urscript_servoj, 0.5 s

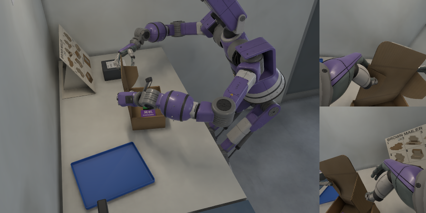R joints 76 58 -41 103 80 -41 56, 597 -161 198, 11 81 -57, 99 -12 3, 49, tips 15 15 124, 21 79 125, 4 79 125, -13 79 122. L joints 104 47 -74 84 109 -35 33, 637 82 192, -9 -81 -57, -99 11 0, 1, tips 16 -36 124, 20 -53 125, 6 -52 123, -13 -52 119. Torso joints 383. Base. Camera 758 1210 1063, -19 -74 -64, -97 25 0
servoj([1.3343, 1.0154, -0.7226, 1.8018, 1.4038, -0.7081, 0.9714]) # right
rq_move(124) # right
set_thumb([0.015, 0.015, 0.124]) # right
set_index([0.021, 0.079, 0.125]) # right
set_middle([0.004, 0.079, 0.125]) # right
set_ring([-0.013, 0.079, 0.122]) # right
servoj([1.8068, 0.8248, -1.2993, 1.4678, 1.8989, -0.6029, 0.5712]) # left
rq_move(252) # left
set_thumb([0.016, -0.036, 0.124]) # left
set_index([0.020, -0.053, 0.125]) # left
set_middle([0.006, -0.052, 0.123]) # left
set_ring([-0.013, -0.052, 0.119]) # left
set_torso([0.383])
set_base([0.000, 0.000, 0.0000])

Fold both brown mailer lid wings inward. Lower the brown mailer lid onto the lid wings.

servoj([1.3511, 0.9342, -0.7532, 1.8591, 1.2140, -0.7340, 1.1477]) # right
set_thumb([0.015, 0.014, 0.124]) # right
servoj([1.8093, 0.8239, -1.3036, 1.4683, 1.8926, -0.6011, 0.5792]) # left
rq_move(255) # left
set_thumb([0.022, -0.075, 0.103]) # left
set_index([0.019, -0.032, 0.114]) # left
set_middle([0.005, -0.038, 0.114]) # left
set_ring([-0.012, -0.049, 0.118]) # left
set_base([0.000, 0.000, -0.0003])
